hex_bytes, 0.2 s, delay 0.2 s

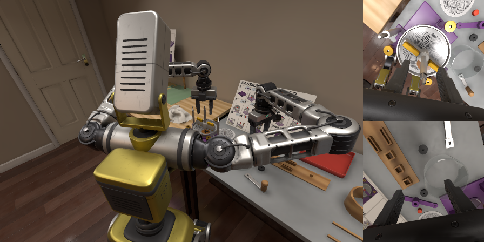R 303 522 660, 0 100 0, -89 1 -46, 72. L 70 443 765, 0 100 0, 95 0 -30, 48. Base. Camera 704, -5 54 84, 100 10 0

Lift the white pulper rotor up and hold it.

800800800800800800594800800800800800800FFF800800800
